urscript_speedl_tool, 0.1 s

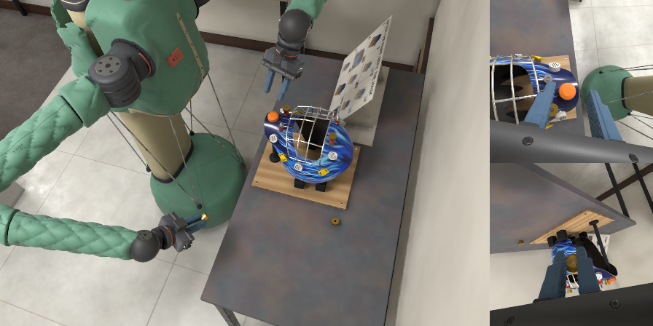R -254 1163 518, 63 53 56, -63 -8 78, 14. L -3 940 829, -31 89 -32, -78 -5 62, 40. Base. Camera 2044, -8 85 53, 100 10 0

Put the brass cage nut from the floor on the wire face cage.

speedl(in_tool([-0.207, -0.025, 0.093, -0.05, -0.46, -0.29]), a=5) # right
rq_move(255) # right
speedl(in_tool([0.194, -0.051, 0.169, -0.17, 0.49, -1.26]), a=5) # left
rq_move(162) # left
set_base([0.000, 0.000, 0.00])
